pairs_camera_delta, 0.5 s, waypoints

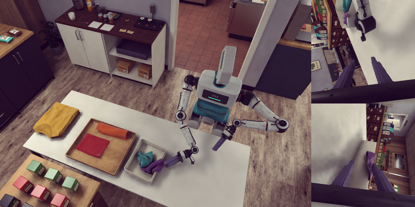R 87 495 1747, -89 44 -6, -21 -55 -81, 57. L 457 351 1660, -61 78 10, 43 23 87, 51. Base. Camera 1721, -1 -64 -77

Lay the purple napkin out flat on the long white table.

R: position x=+0 y=+0 z=+0 rotation rx=+0.0 ry=-0.1 rz=-0.1 | base forward=+0 left=+0 turn_left=-0.7
